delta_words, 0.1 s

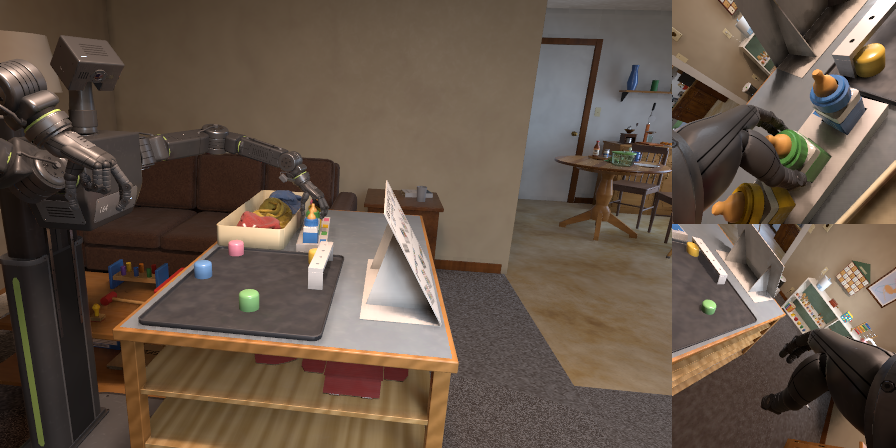R -376 188 730, 0 100 0, 98 0 18, 56, tips 13 5 105, 20 74 105, 5 74 105, -9 34 55, -18 33 50. L -66 420 1589, -2 100 1, -95 -3 30, 57, tips 13 -4 105, 20 -74 105, 5 -74 105, -8 -34 50, -18 -33 46. Base. Camera 521, 1 27 96, 100 -4 0

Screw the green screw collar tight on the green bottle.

R right 0 tipaway 0 open 1t500500500i500500500r500500500l500500500 L right 1 up 2 near 2 ccw 31 tipright 1 open 1t500500500i500500500m500500500r500500504l500500502 B500500500
